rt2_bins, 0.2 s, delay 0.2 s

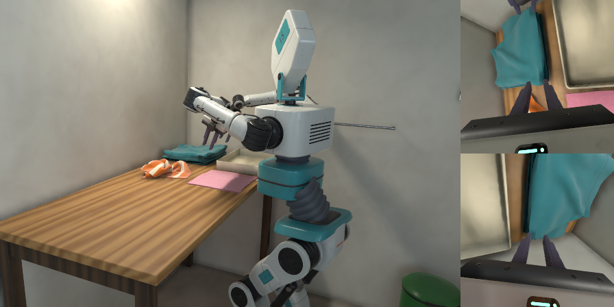R 653 -293 920, 51 -18 -84, 85 28 45, 32. L 584 -86 920, 50 -17 -85, -85 -28 -45, 32. Base. Camera -620 1186 1290, 62 -75 -23, -76 -64 4

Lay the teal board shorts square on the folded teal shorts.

0 129 126 128 130 129 128 198 129 127 127 126 129 128 197 128 128 128
